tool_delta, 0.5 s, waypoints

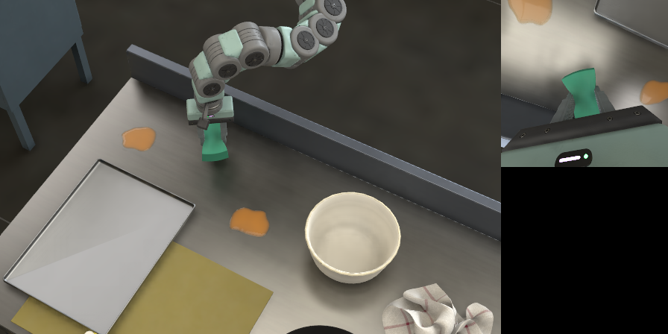R -119 1657 1188, 0 100 1, -100 0 -9, 42. Base. Camera 1729, -1 83 55, 100 1 0

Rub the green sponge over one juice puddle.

R482617502499501526498 B500500500
